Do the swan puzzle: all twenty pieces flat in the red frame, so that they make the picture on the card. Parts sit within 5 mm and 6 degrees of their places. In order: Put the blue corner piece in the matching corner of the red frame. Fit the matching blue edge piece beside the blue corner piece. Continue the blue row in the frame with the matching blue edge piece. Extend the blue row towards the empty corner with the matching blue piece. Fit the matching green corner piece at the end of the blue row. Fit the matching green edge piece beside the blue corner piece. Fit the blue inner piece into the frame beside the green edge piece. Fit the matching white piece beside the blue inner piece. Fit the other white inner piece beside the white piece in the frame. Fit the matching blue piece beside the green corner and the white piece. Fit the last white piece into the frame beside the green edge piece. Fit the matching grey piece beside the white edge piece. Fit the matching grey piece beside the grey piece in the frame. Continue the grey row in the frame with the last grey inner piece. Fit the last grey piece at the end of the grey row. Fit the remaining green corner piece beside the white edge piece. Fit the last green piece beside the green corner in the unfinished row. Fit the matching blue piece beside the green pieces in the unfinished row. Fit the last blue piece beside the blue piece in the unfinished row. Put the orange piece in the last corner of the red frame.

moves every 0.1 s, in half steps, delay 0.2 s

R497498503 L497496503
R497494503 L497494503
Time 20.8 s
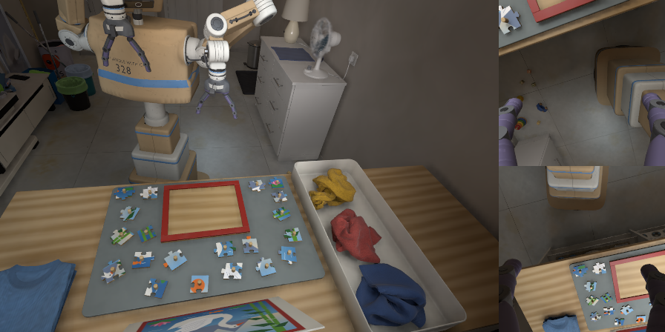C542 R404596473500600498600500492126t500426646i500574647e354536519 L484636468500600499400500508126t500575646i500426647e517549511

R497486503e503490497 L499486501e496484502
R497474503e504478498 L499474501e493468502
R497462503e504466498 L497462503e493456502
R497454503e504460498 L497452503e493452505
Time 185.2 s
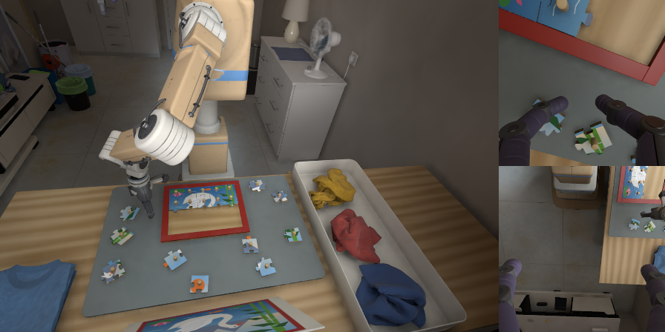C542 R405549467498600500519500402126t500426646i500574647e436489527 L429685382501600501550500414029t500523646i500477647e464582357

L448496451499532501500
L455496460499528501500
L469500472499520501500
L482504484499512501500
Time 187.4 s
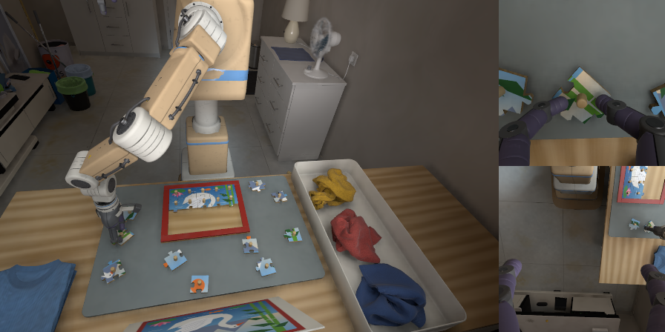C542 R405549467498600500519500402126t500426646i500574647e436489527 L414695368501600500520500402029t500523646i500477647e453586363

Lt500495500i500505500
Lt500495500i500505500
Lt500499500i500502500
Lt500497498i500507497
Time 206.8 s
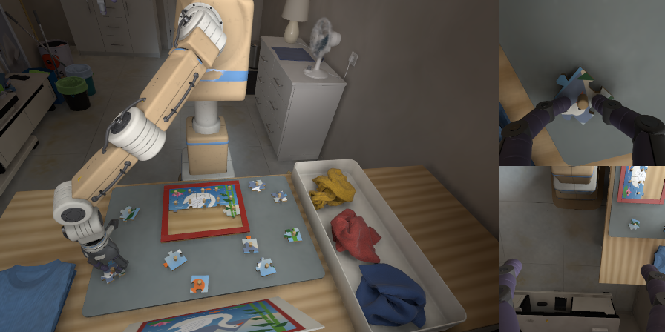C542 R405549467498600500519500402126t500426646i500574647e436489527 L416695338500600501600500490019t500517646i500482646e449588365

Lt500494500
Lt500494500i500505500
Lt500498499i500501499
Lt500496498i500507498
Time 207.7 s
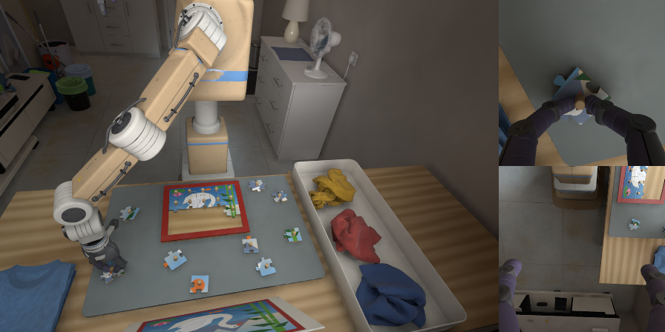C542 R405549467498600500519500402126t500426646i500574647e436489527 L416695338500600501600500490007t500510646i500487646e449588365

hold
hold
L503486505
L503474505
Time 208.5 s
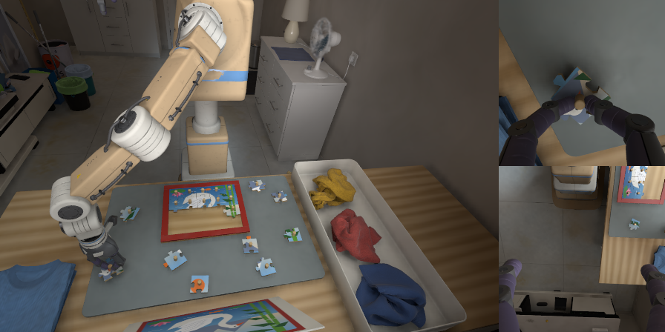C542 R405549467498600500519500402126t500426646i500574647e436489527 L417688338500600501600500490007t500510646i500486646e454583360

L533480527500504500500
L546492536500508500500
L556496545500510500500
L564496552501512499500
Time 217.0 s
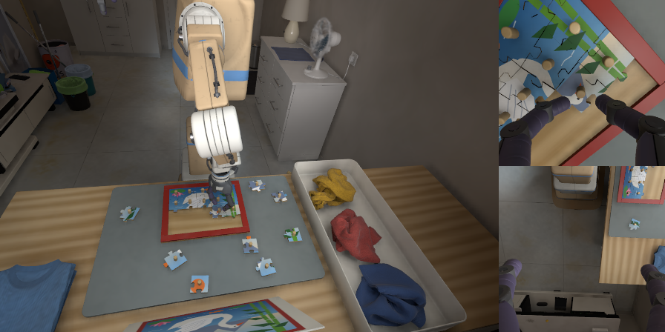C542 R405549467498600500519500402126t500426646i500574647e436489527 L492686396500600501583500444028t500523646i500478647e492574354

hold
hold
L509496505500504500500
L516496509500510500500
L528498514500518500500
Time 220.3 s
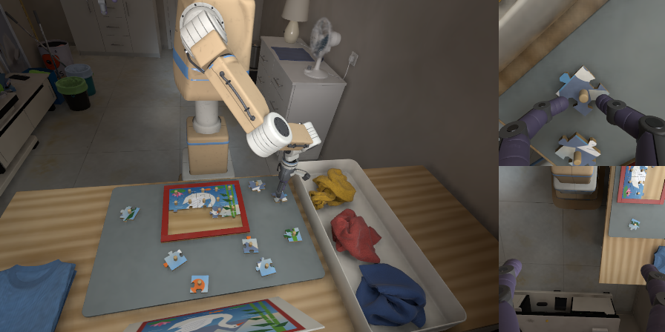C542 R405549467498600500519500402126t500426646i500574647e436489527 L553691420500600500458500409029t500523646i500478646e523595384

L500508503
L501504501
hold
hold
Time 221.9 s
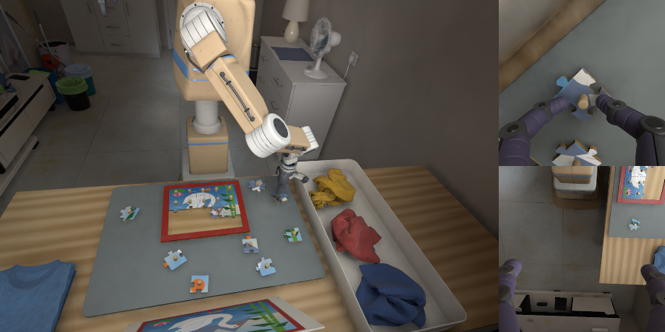C542 R405549467498600500519500402126t500426646i500574647e436489527 L553694420501600500458500409029t500523646i500478646e522596384

Lt500494500
Lt500496500i500505500
Lt500496500i500505500
L499498501t500495500i500505500
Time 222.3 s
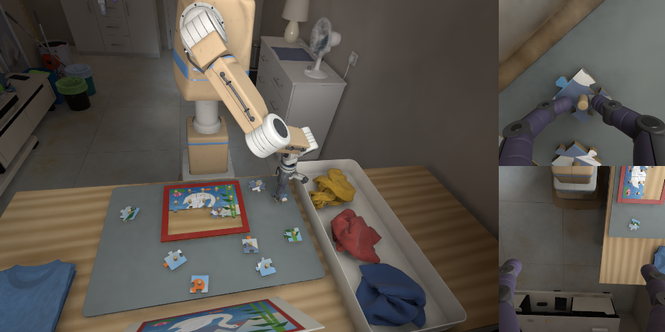C542 R405549467498600500519500402126t500426646i500574647e436489527 L553695420501600500458500409018t500517646i500482646e522597384

Lt500495500i500505500
Lt500495500i500505500
Lt500498499i500503499
Lt500495497i500508496
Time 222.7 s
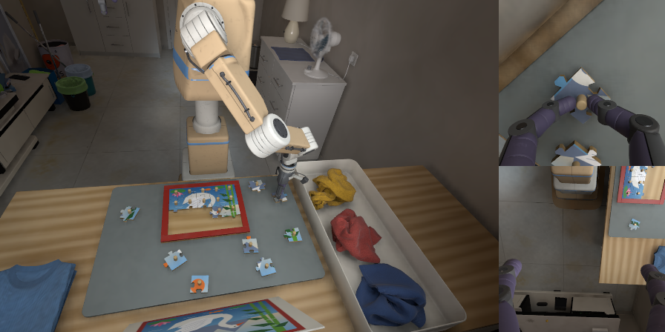C542 R405549467498600500519500402126t500426646i500574647e436489527 L553695420501600500458500409009t500512647i500487647e522597384

Lt500492496i500513494
hold
Lt500492497
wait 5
L500486503
L499474501
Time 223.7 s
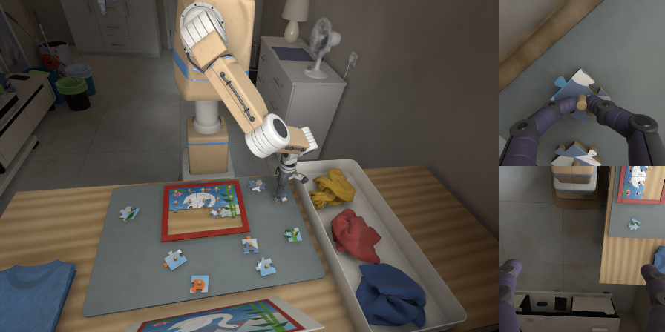C542 R405549467498600500519500402126t500426646i500574647e436489527 L552695420501600500458500409007t500512646i500488646e522597384

L500462500
L499456501
L494458500500496500500
L484470497500490500500
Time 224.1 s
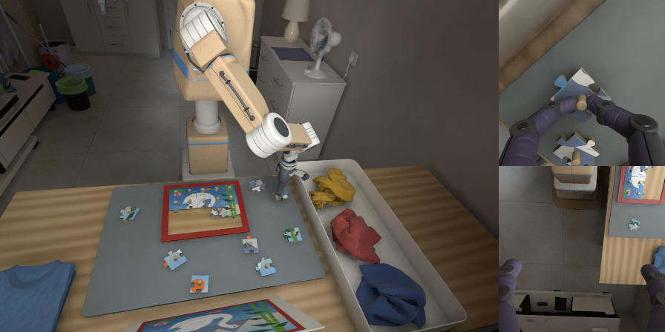C542 R405549467498600500519500402126t500426646i500574647e436489527 L552688420501600500458500409007t500512646i500488646e523594382

L468482490499484501500
L452492484499474501500
L442498481501468501500
L435498477501464501500
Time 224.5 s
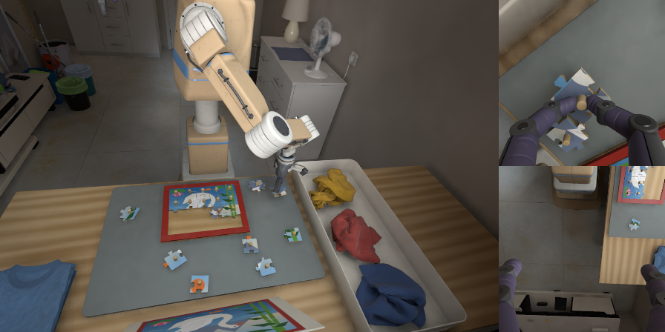C542 R405549467498600500519500402126t500426646i500574647e436489527 L546684418501600499469500405007t500512646i500488646e520591377

L432498477500462500500
L429498477500460500500
L432498477500462500500
L431498476500460500500
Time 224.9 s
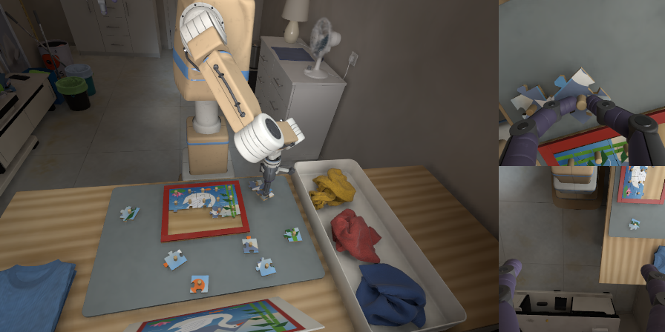C542 R405549467498600500519500402126t500426646i500574647e436489527 L532684413501600500496500400007t500512646i500488646e513588369

L432498477501460501500
L432498477500462503500
L432498477500462500500
L432498477500462500500
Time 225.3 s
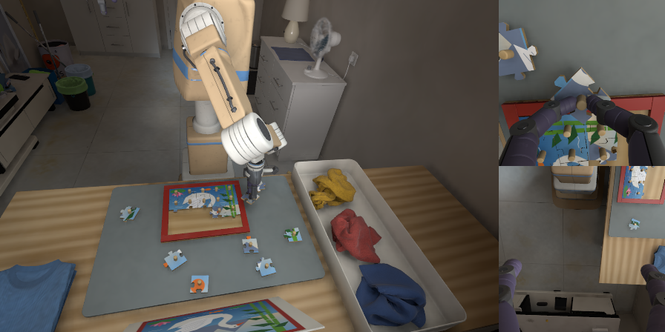C542 R405549467498600500519500402126t500426646i500574647e436489527 L517684408501600500524500403007t500512646i500488646e506583362

L432496477500462500500
L434496478500460500500
L435496477500460500500
L435498477500460500500
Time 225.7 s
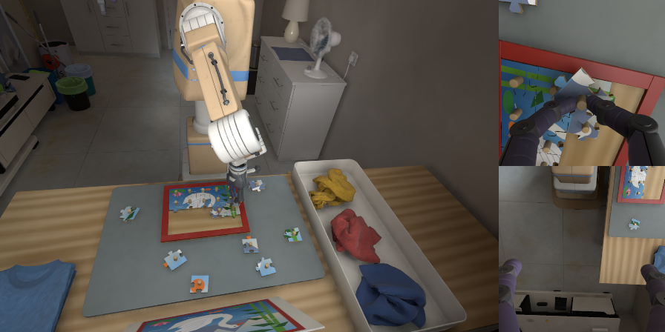C542 R405549467498600500519500402126t500426646i500574647e436489527 L504684403501600500547500412007t500512646i500488646e501579358

L435498477500462500500
L436498478501462501500
L441498479501464501500
L449498482501468499500
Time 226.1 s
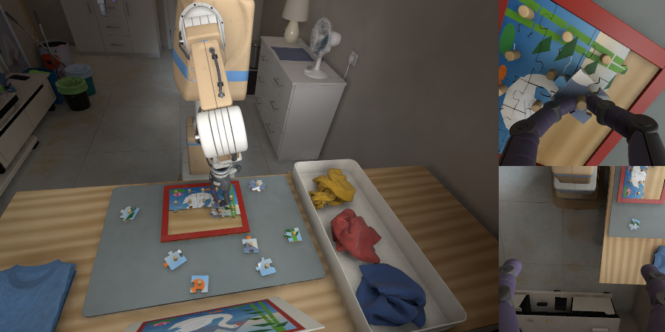C542 R405549467498600500519500402126t500426646i500574647e436489527 L488684398500600500572500431007t500512646i500488646e493573354

L465498488500478497500
L480500493500486500500
L490504499500494500500
L499508501
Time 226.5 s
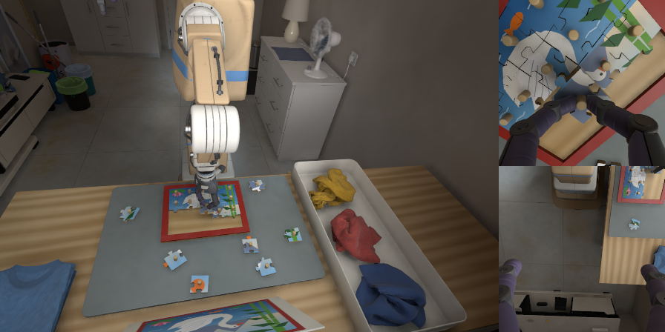C542 R405549467498600500519500402126t500426646i500574647e436489527 L480685394500600501583500445007t500511646i500488646e490572353

L502510504
L503510503
L501510501
L500512503
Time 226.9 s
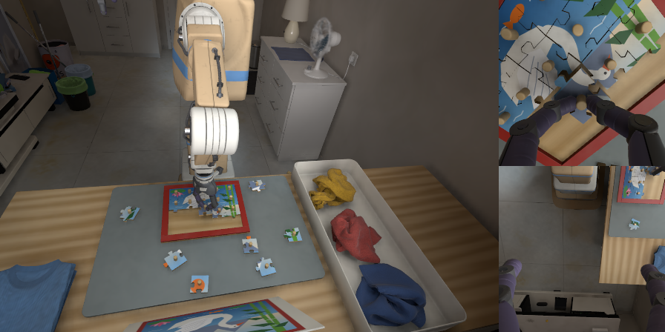C542 R405549467498600500519500402126t500426646i500574647e436489527 L479687394501600501584500445007t500511646i500488646e490574353

L500512503
L500508503
L501506501
hold
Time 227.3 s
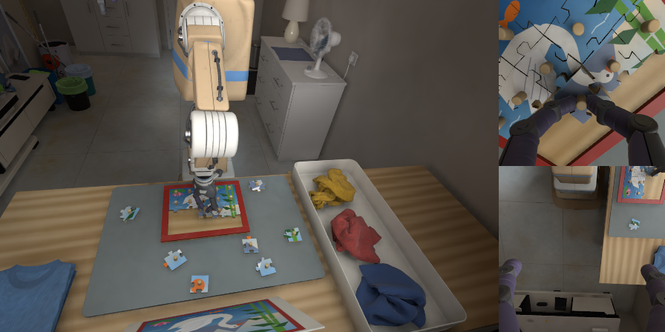C542 R405549467498600500519500402126t500426646i500574647e436489527 L479690394501600501584500445007t500511646i500488646e490576354

L503500503
hold
hold
hold
hold
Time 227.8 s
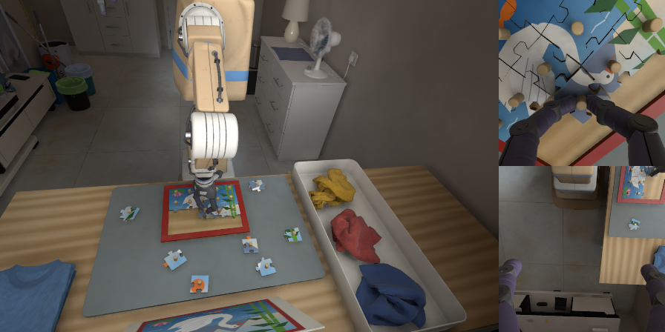C542 R405549467498600500519500402126t500426646i500574647e436489527 L479691394501600501584500445007t500511646i500488646e490577354

hold
hold
L503496503
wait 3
L500498503
L499500501
hold
hold
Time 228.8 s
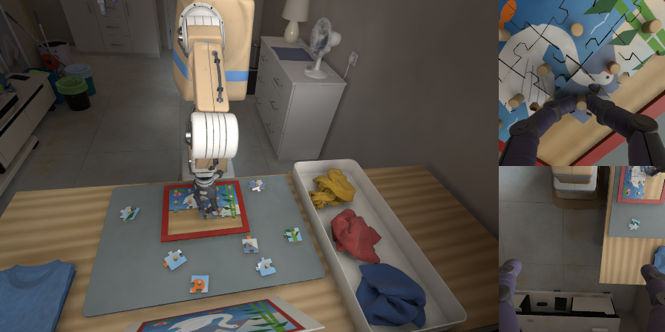C542 R405549467498600500519500402126t500426646i500574647e436489527 L479691394501600501584500445007t500511646i500488646e490577354

hold
L503498503
L503500503500498500500
hold
L501500501
L501502501
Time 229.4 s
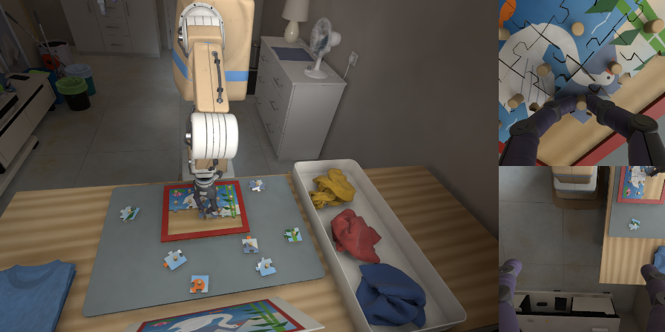C542 R405549467498600500519500402126t500426646i500574647e436489527 L479691394501600501584500446007t500511646i500488646e490577354

L503502503
L503500503
hold
L500498503
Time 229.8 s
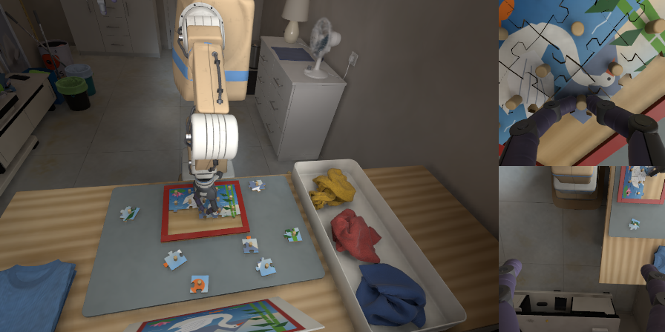C542 R405549467498600500519500402126t500426646i500574647e436489527 L479692394501600501584500446007t500511646i500488646e490578355

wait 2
L501500501
L501502501500502500500
hold
L500500503
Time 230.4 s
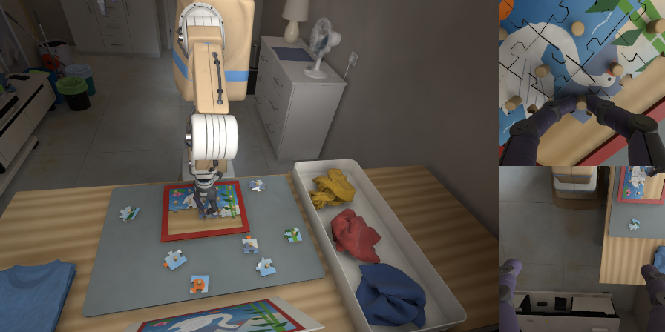C542 R405549467498600500519500402126t500426646i500574647e436489527 L479693394501600501584500445007t500511646i500488646e490578355

hold
hold
hold
Lt500496499i500506498
Lt500499500i500501500
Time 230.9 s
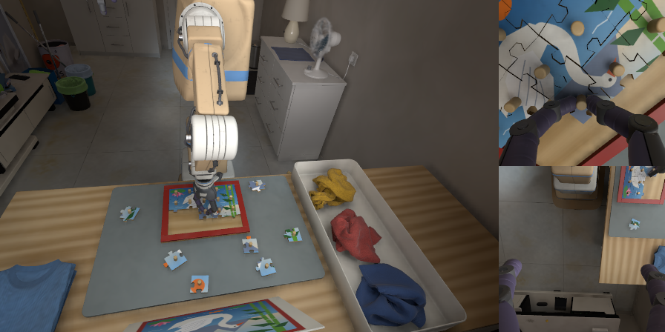C542 R405549467498600500519500402126t500426646i500574647e436489527 L479693394501600501584500445008t500512646i500487647e490579355

Lt500502500i500498500
L501498501t500504500i500496500
Lt500510500i500491500
Lt500509500i500491500
Lt500509500i500494500
Li500497500
Lt500501500
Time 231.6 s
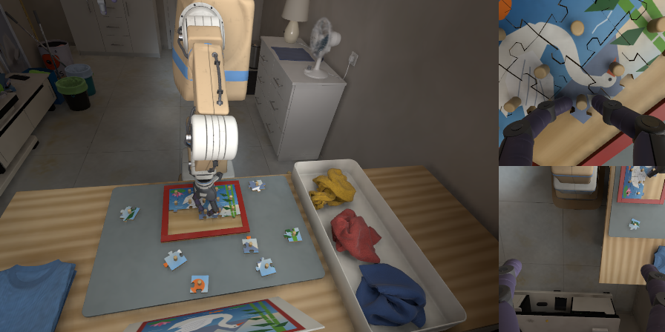C542 R405549467498600500519500402126t500426646i500574647e436489527 L479693394501600501584500445026t500522646i500479646e490579355

Lt500499500
Lt500498500
L501494501
L501488501
L500480503
L500474503
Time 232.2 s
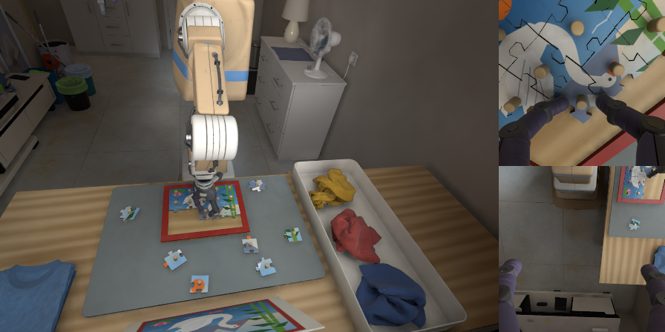C542 R405549467498600500519500402126t500426646i500574647e436489527 L479692394501600501584500445028t500523646i500478646e490578355

L501470501
L501470501
L503476503
L503484503
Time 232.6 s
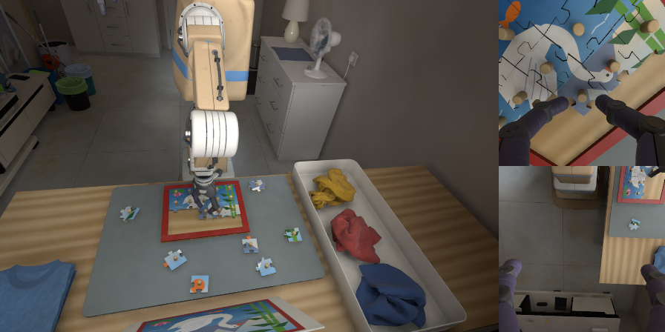C542 R405549467498600500519500402126t500426646i500574647e436489527 L479688394501600501584500445028t500523646i500478646e490575354

hold
hold
L500498503
hold
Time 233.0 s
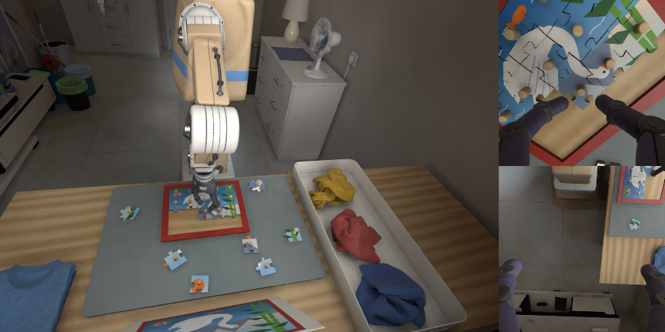C542 R405549467498600500519500402126t500426646i500574647e436489527 L479685394501600501584500445028t500523646i500478646e490572353

hold
L504496504500504500500
L509496508500510500500
L513496512499518501500
L518498519499524501500
L524498521500532500500
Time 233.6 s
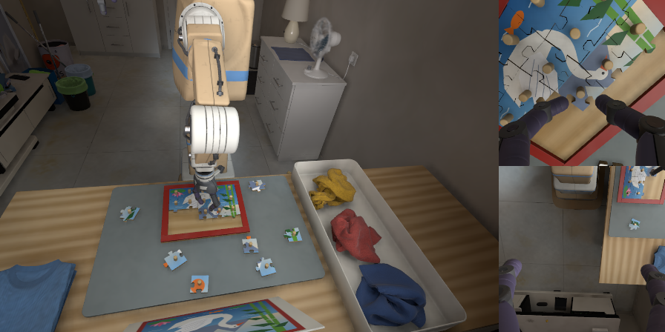C542 R405549467498600500519500402126t500426646i500574647e436489527 L481685395501600501580500439028t500523646i500478646e491573353

L525498523500536500500
L527498524500538500500
L527498524500538500500
L530496524500538500500e505514507
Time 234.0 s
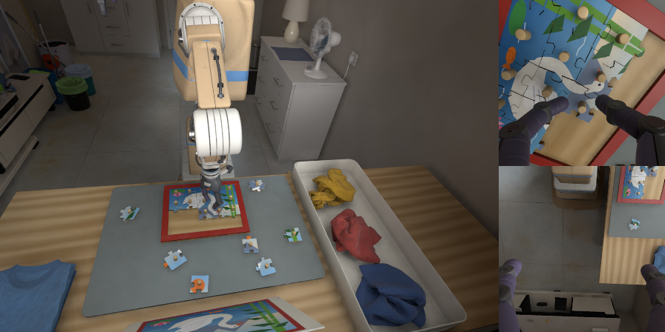C542 R405549467498600500519500402126t500426646i500574647e436489527 L486685400501600501562500422028t500523646i500478646e493575354

L528496523499538501500
L527498524499538501500
L530498524500538500500
L528498523500538500500
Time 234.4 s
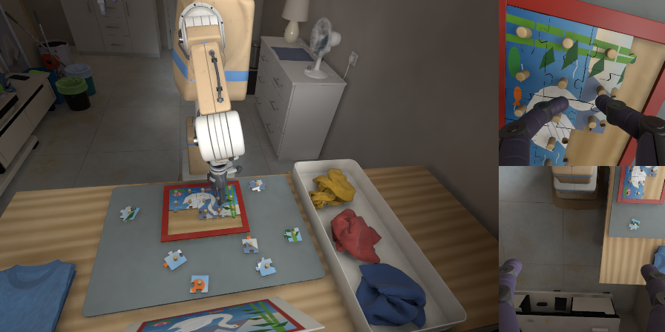C542 R405549467498600500519500402126t500426646i500574647e436489527 L492685404501600500538500408028t500523646i500478646e494579356

L528498523499538501500
L527498524499538501500
L528498523500538500500
L528498523500538500500
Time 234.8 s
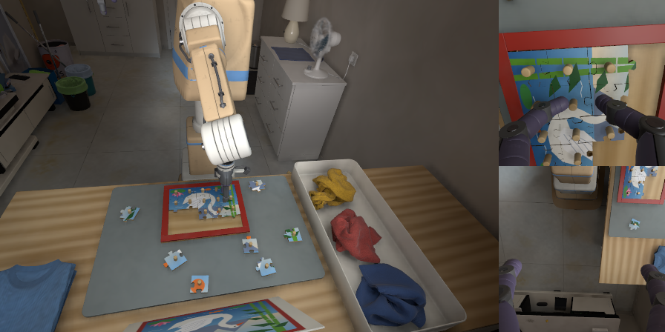C542 R405549467498600500519500402126t500426646i500574647e436489527 L497685408501600500511500401028t500523646i500478646e498583359

L530498524500540500500
L528498525499538501500
L528498525499538501500
L527498524499540501500
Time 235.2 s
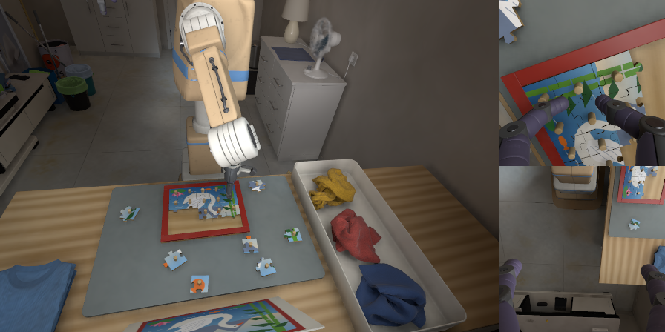C542 R405549467498600500519500402126t500426646i500574647e436489527 L503685413501600500484500401028t500523646i500478646e501587362

L525498523500540500500
L527496524500538500500
L527496524500538500500
L527498524499538501500
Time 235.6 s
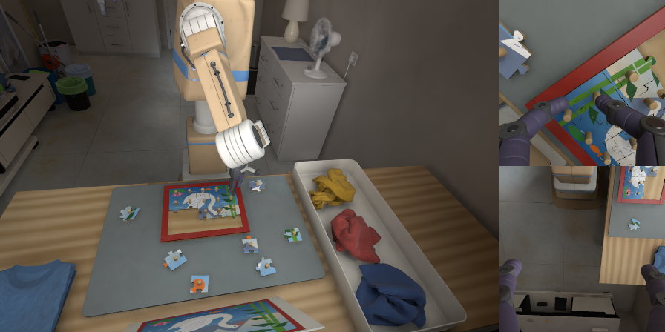C542 R405549467498600500519500402126t500426646i500574647e436489527 L509685417501600500456501410028t500523646i500478646e505591366

L528498525499538501500
L530498524500538500500
L527498524500538500500e510518522
L527498524499538499500
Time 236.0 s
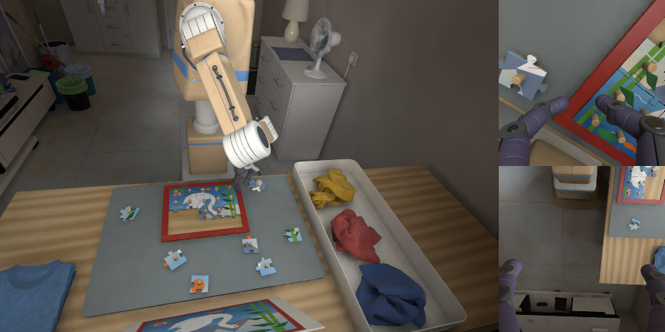C542 R405549467498600500519500402126t500426646i500574647e436489527 L515685421501600500433500425028t500523646i500478646e509594371

L525498523497538500500
L528496523499538501500
L528496523500538500500e527498521
L527498524500538500500e532492521
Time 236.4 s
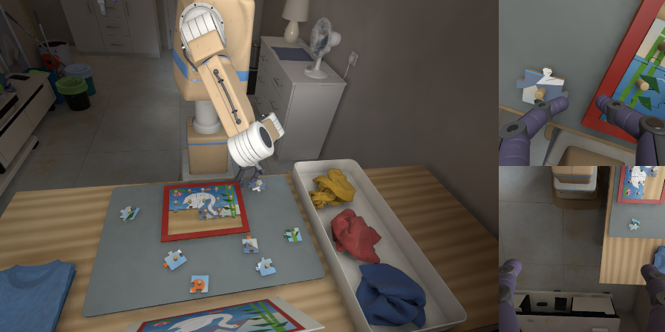C542 R405549467498600500519500402126t500426646i500574647e436489527 L520685426500600499415500447028t500523646i500478646e512597376

L527498524500538500500
L527498524500538500500e531496522
L525498523500538500500
L524498521500536500500
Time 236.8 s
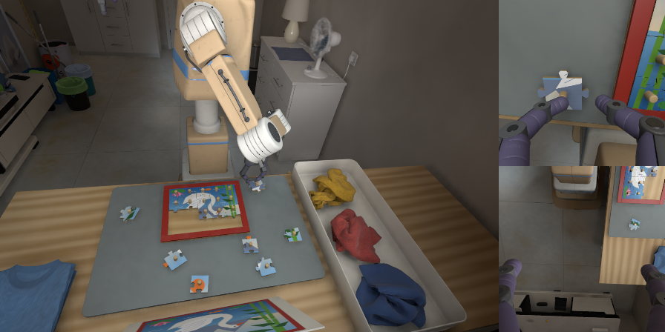C542 R405549467498600500519500402126t500426646i500574647e436489527 L525685430500600500404500472028t500523646i500478646e519597381

L520498520500528500500
L515500513500520500500
L509504508500512500500
L504512504500506500500
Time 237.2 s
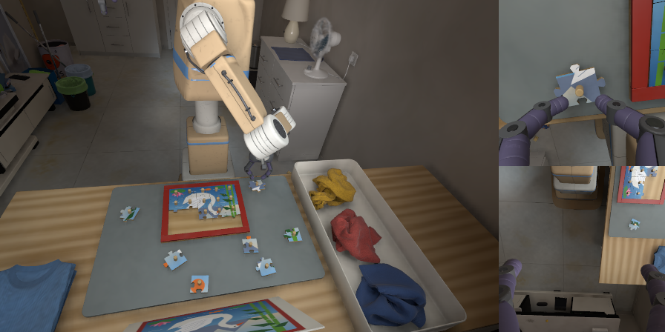C542 R405549467498600500519500402126t500426646i500574647e436489527 L529685433500600500400500492028t500523646i500478646e521597384

L500516503
L500520503
L500522503
L501520501
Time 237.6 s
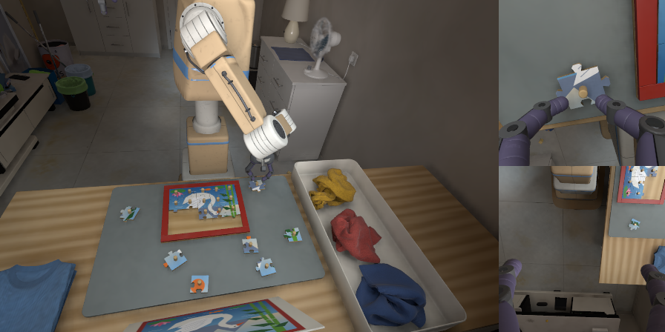C542 R405549467498600500519500402126t500426646i500574647e436489527 L530689434500600500400500496028t500523646i500478646e521599385

L501518501
L500514503
L499510501
hold
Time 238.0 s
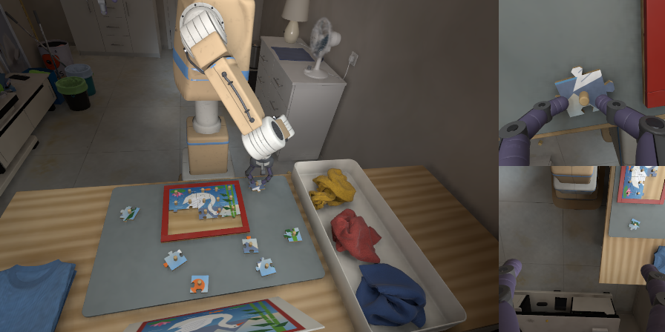C542 R405549467498600500519500402126t500426646i500574647e436489527 L530693434500600500400500496028t500523646i500478646e520600386

hold
hold
L499500501
L497502503t500495500i500504500
hold
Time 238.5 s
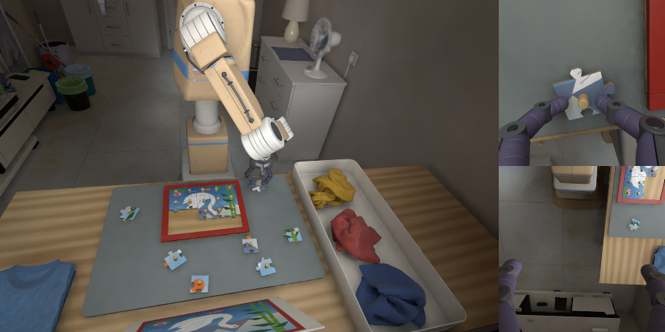C542 R405549467498600500519500402126t500426646i500574647e436489527 L530694434500600500400500496028t500523646i500478646e519600386

Lt500495500i500505500
L501498501t500495500i500505500
Lt500495500i500504500
Lt500495500i500505500
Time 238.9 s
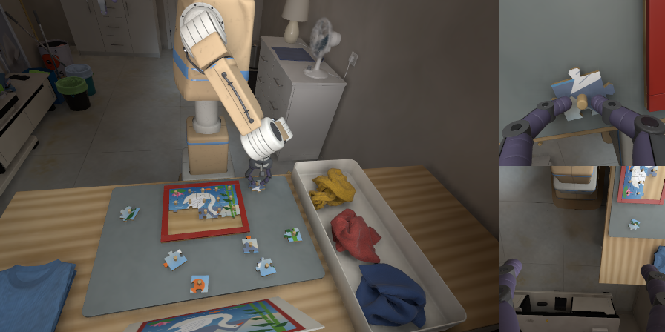C542 R405549467498600500519500402126t500426646i500574647e436489527 L530695434500600500400500496017t500517646i500483646e519601386

Lt500495500i500505500
Lt500495500i500505500
Lt500498499i500502499
Lt500496498i500507497
Lt500493496i500512494
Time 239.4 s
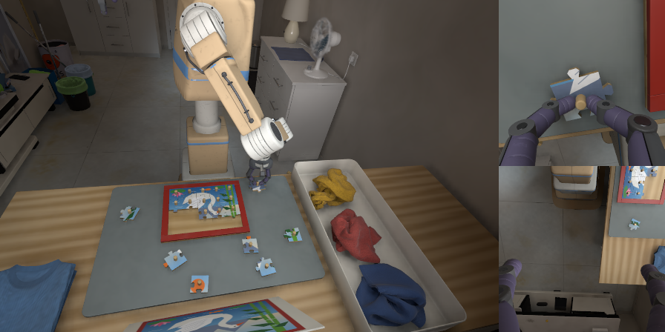C542 R405549467498600500519500402126t500426646i500574647e436489527 L530695434500600500400500496009t500512647i500486647e519601386

Lt500492496i500513494
Lt500491496i500513495
hold
hold
